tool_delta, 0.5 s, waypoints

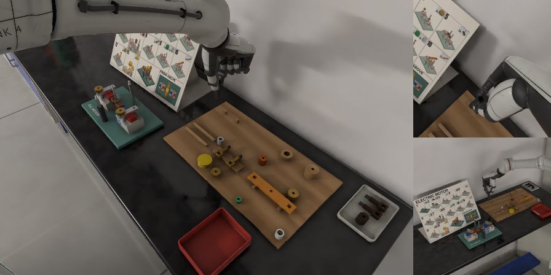R 30 454 645, -4 100 8, 53 -5 85, 1, tips 21 48 177, 23 80 178, 9 62 94, -14 57 83, -30 58 75. Base. Camera 606, -1 73 69, 100 1 0

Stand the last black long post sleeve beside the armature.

R637458462501500486499t502519494i503482493m500502496r499502497l500501498 B500500500
